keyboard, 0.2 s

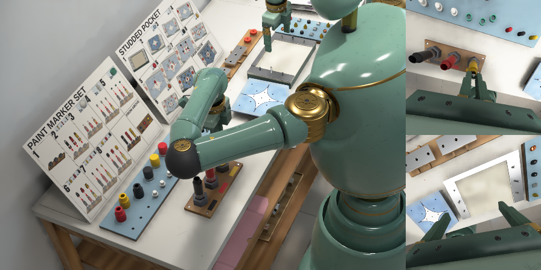R 112 1236 1710, 0 100 0, 58 0 81, 110. L -98 1244 1265, 0 100 -1, 43 1 90, 10. Base. Camera 1379, -8 69 72, 99 11 0

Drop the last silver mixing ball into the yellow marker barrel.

L> d1 f8 w1 x10
